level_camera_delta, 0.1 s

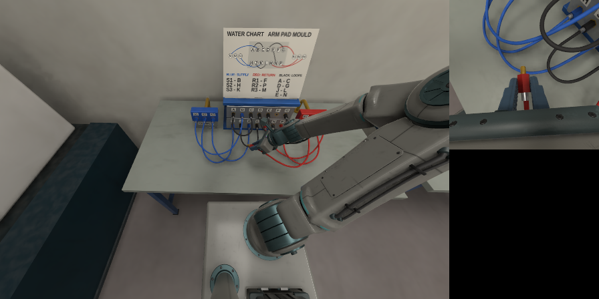R 142 588 428, -49 82 29, 51 0 86, 19. Base. Head 0 55. Camera 1535, 0 82 57, 100 0 0

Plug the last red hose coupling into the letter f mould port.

R525483519500519500481 B500500500 E500500
